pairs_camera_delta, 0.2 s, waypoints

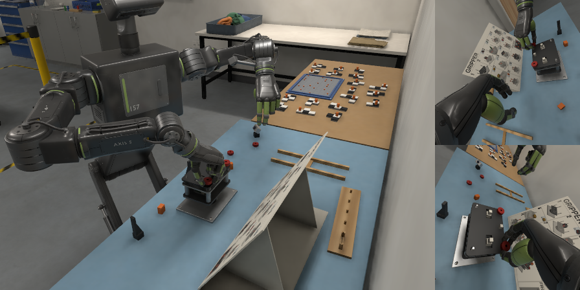R -29 97 920, 2 87 50, 86 -27 44, 17, tips 14 31 124, 24 63 125, 6 63 125, -10 42 56, -22 42 51. L 142 -87 1070, 3 87 49, -2 -49 87, 30, tips 16 -24 124, 23 -69 126, 6 -69 126, -9 -40 66, -21 -39 60. Base. Camera 673, -2 -87 -50

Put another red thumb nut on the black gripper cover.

R: position x=+0 y=-1 z=+1 rotation rx=+0.3 ry=+15.6 rz=+9.0 grip=-15 thumb thumb_x=+2 thumb_y=+12 thumb_z=-3 index index_x=-1 index_y=-6 index_z=-2 middle middle_x=+0 middle_y=-5 middle_z=-1 ring ring_x=+0 ring_y=+0 ring_z=+1 little little_x=+0 little_y=+0 little_z=+0 | L: position x=+0 y=+0 z=+0 grip=-1 thumb thumb_x=+0 thumb_y=-1 thumb_z=+0 index index_x=+0 index_y=+0 index_z=+0 middle middle_x=+0 middle_y=+0 middle_z=+0 ring ring_x=+0 ring_y=+1 ring_z=-1 little little_x=+0 little_y=+0 little_z=-1 | base forward=+0 left=+0 turn_left=+0.0
